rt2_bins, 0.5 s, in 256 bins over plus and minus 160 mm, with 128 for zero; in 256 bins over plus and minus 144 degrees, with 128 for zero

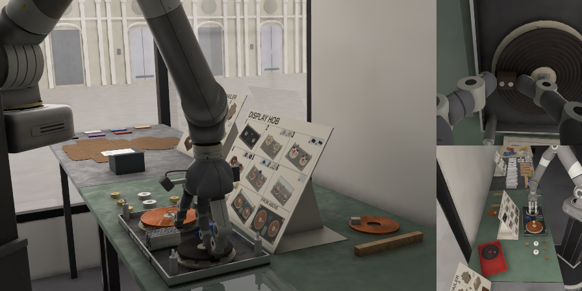R 117 -464 906, -1 -1 -100, 64 77 -2, 20, tips 0 -26 176, 30 124 157, 0 17 178, -30 124 157. Base. Camera -724 -929 1292, 87 46 -19, 46 -89 -4

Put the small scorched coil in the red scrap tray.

0 128 128 128 128 128 128 255 128 154 116 128 118 136 128 93 106 128 119 136 128 128 128
